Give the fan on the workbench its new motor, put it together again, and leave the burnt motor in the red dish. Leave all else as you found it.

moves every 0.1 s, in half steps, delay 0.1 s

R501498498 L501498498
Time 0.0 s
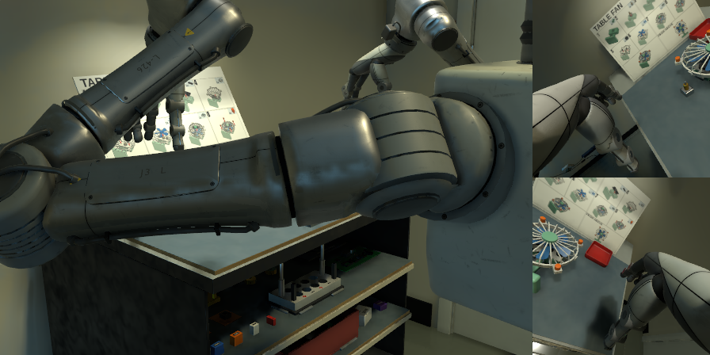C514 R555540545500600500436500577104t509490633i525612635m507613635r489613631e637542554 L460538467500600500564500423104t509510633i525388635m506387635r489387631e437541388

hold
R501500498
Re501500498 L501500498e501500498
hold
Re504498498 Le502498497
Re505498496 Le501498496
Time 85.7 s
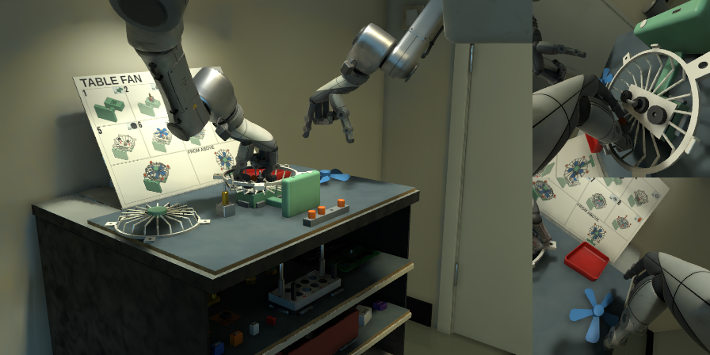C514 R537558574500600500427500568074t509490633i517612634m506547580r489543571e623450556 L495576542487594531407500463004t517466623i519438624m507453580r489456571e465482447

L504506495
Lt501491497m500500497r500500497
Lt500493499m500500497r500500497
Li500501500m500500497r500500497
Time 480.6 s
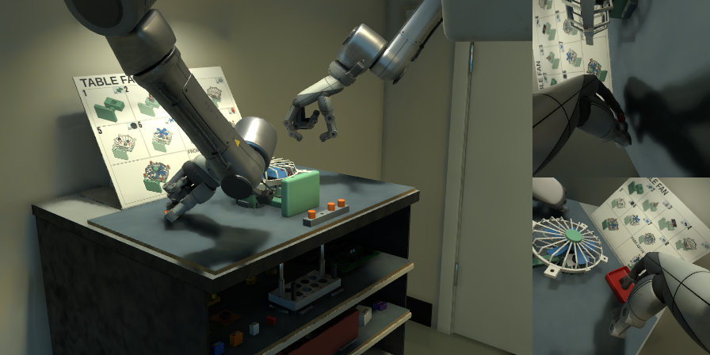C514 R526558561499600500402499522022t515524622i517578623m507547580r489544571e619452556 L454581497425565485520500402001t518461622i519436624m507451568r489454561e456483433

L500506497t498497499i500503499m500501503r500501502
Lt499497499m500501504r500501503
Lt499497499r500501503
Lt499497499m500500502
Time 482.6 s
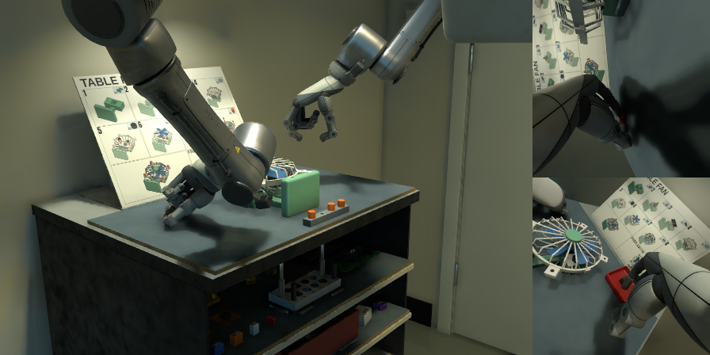C514 R526558561499600500402499522022t515524622i517578623m507547580r489544571e619452556 L454583498426565485519500402005t517464622i518433624m507452573r489455565e456486432

L495492496510500455500i499494500m500501505r500501505
L494490495511500450500m500500505e462466445
L494492495512500449500r500501503e466468446
L495494496512500449500m500500502
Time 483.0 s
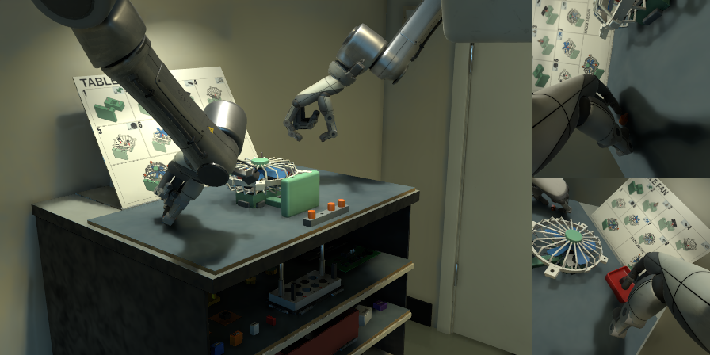C514 R526558561499600500402499522022t515524622i517578623m507547580r489544571e619452556 L454582497450586490520499402015t516471622i517426624m507453579r489456570e449481423

L495496496512500449500i500501500
L494498495512500449500r500500501
L492498497512500449500
L495498496512500449500
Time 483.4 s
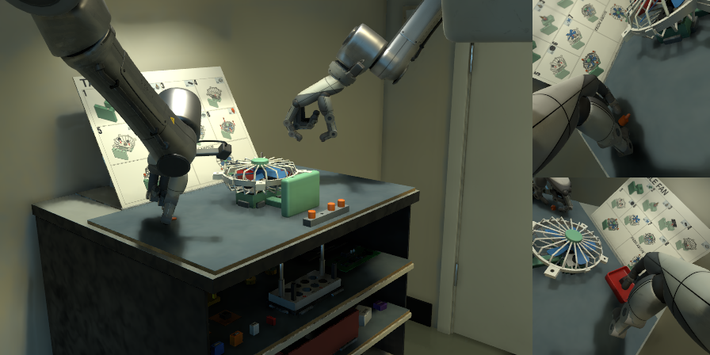C514 R526558561499600500402499522022t515524622i517578623m507547580r489544571e619452556 L454582497484599497520500402015t516472622i517427624m507453580r489457571e443477410

L494498498512500449500
L494500495511500450500
L494500495512498449500
L494500498512498449500
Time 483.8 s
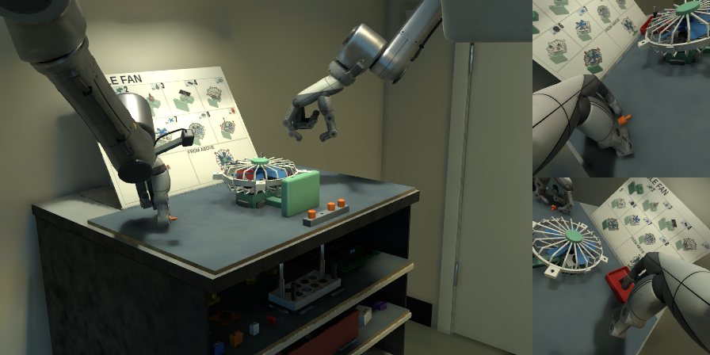C514 R526558561499600500402499522022t515524622i517578623m507547580r489544571e619452556 L454583497521598503519499402015t516472622i517427624m507453580r489457571e442479402

L496500499512500449500
L497502498511500450500
L497500498508498463500
L501498498505498484500
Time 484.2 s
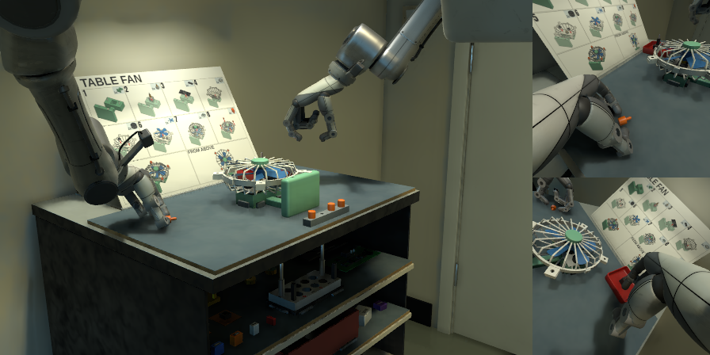C514 R526558561499600500402499522022t515524622i517578623m507547580r489544571e619452556 L455583497554583510520499402015t516472622i517427624m507453580r489457571e443483403

hold
L502498497
Li500501500
L501500498500494500500t500499500
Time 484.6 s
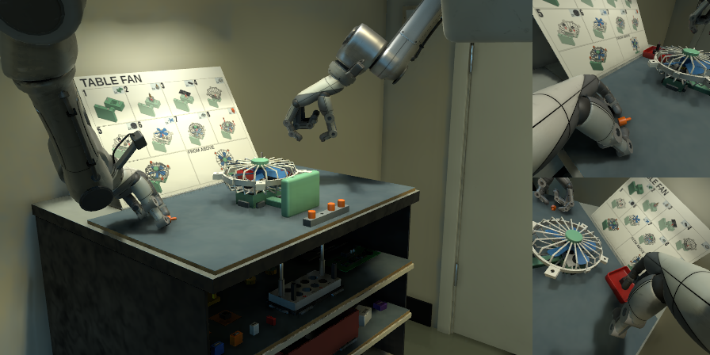C514 R526558560499600500402499522022t515524622i517578623m507547580r489544571e619452556 L455582498557581512520500402015t516472622i517427624m507453580r489457571e444485403

L503504500500484500500t500496499i501505498m500500499r500500498
L503504500500482500500t500498500i500501500m500500501r501500500
L501502498t500498500i500502500m499500500r500499500
Lt500500501i500499501m500500501r500500501
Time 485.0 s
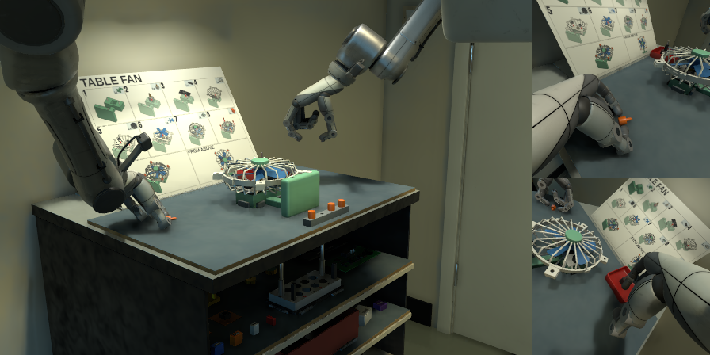C514 R526558561499600500402499522022t515524622i517578623m507547580r489544571e619452556 L455583498556581517529500404011t516469622i518430623m507453580r490457571e444487399

L503500500
Lt500501500
hold
Li500501500
L504500498t500496500i500504500
L506500499i500505500
hold
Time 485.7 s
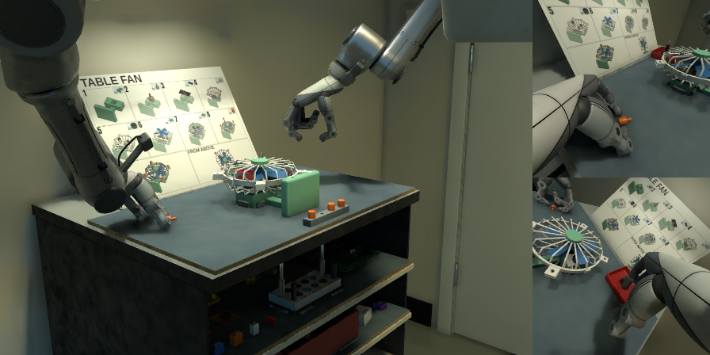C514 R526558561499600500402499522022t515524622i517578623m507547580r489544571e619452556 L455583498556581517529500404012t516470622i518430624m507453580r489456571e444488399

Lt501496500i501505500
L504500498t501496500i501505500
Lt501496500i501505500
Lt500501500i499500500
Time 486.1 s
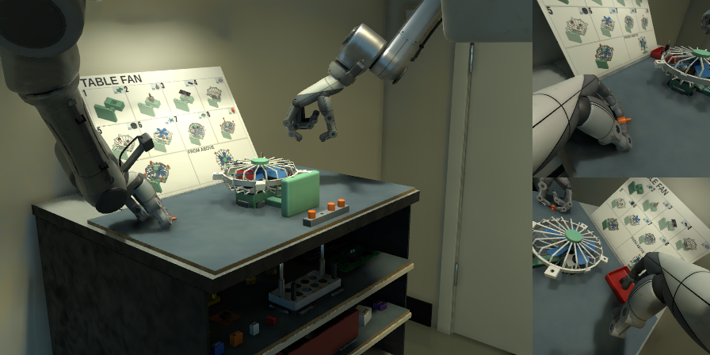C514 R526558561499600500402499522022t515524622i517578623m507547580r489544571e619452556 L455583498556581517529500404003t517464622i519436624m507453580r489456571e444488399

Lt500498499i500503498m500500499r500500499
Lt500495498i500506497m500500497r500500497
Lt500492498i501507497m500500496
Lt500493498r500500497
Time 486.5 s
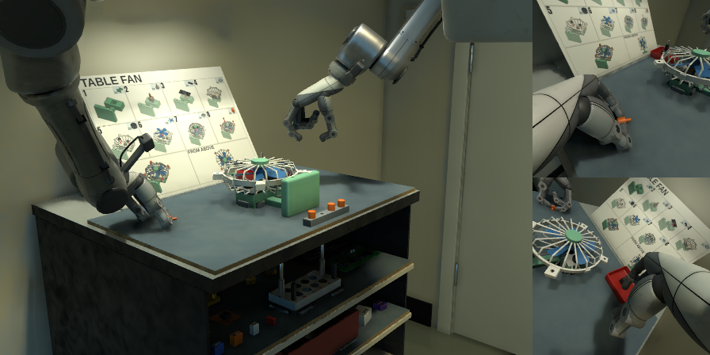C514 R526558561499600500402499522022t515524622i517578623m507547580r489544571e619452556 L455583498556581517529500404002t517464622i519438623m507453579r489456570e444488399

Lt500493498m500500497r500500497
Lt500494498i501505498m500500497r500500497
Lt500497499i500502499m500500497r500500497
L501496498t500497500m500500497r500499497
